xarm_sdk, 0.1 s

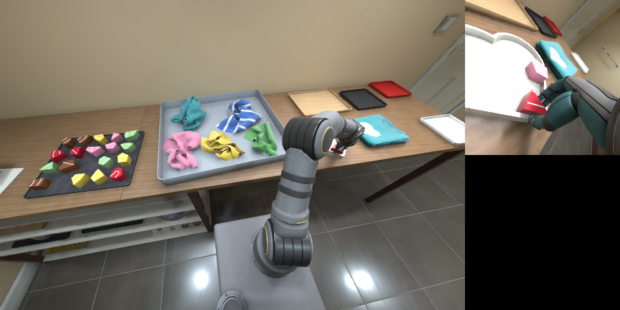R 389 -428 39, 3 -2 -100, 32 -95 3, 28, tips 12 19 104, 18 61 106, 3 58 105. Base. Head -10 52. Camera 14 145 596, 61 -11 -79, -17 -98 0
arm.set_servo_cartesian([389.5, -427.8, 39.4, 178.5, -1.6, 18.9])
arm.set_gripper_position(295)
arm.move_thumb(12.3, 18.9, 104.2)
arm.move_index(17.9, 61.0, 106.1)
arm.move_middle(3.4, 57.8, 104.9)
base.move(0.0, 0.0, 0.0)
head.move(-10.1, 51.9)

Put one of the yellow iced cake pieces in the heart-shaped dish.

arm.set_servo_cartesian([389.5, -427.9, 39.4, 178.5, -1.6, 18.9])
arm.set_gripper_position(306)
arm.move_thumb(12.5, 18.8, 104.3)
arm.move_index(17.9, 59.6, 105.3)
arm.move_middle(3.4, 59.5, 104.8)
base.move(0.0, -0.2, 0.0)
